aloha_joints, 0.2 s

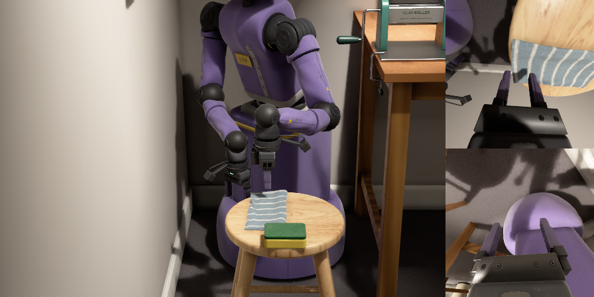R joints 41 -6 -76 66 18 -78 71, 272 86 331, -1 0 -100, 0 -100 0, 68. L joints 24 36 6 108 36 -109 139, 366 308 488, 3 3 -100, 72 70 5, 31. Torso joints 25. Camera 1545 1502 1302, -60 -70 -39, -75 66 -3
[0.415, 0.633, 0.112, 1.881, 0.630, -1.896, 2.429, 0.45, 0.720, -0.108, -1.326, 1.154, 0.322, -1.358, 1.245, 1.00, 0.025]

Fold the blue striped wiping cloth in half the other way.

[0.373, 0.608, 0.105, 1.845, 0.595, -1.824, 2.423, 0.45, 0.720, -0.107, -1.326, 1.154, 0.322, -1.358, 1.245, 1.00, 0.025]
